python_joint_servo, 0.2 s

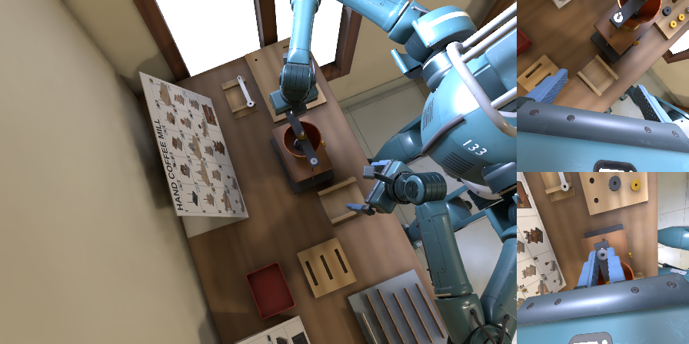R joints 108 56 -99 118 -82 98 -29, 393 -254 215, 0 -15 -99, -100 0 0, 16. L joints 100 37 -83 139 -98 73 -129, 317 17 238, 28 -41 -87, -82 -58 0, 110. Torso joints 380. Base. Camera 576 215 1241, -3 -31 -95, -93 37 -9
right.servo_j([1.889, 0.982, -1.722, 2.057, -1.434, 1.719, -0.513])
right.gripper.move(0.016)
left.servo_j([1.739, 0.640, -1.451, 2.424, -1.712, 1.270, -2.247])
left.gripper.move(0.110)
torso.move(0.380)
base.move(0.000, 0.000, 0.000)

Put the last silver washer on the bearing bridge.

right.servo_j([1.878, 0.986, -1.726, 2.060, -1.446, 1.709, -0.515])
right.gripper.move(0.013)
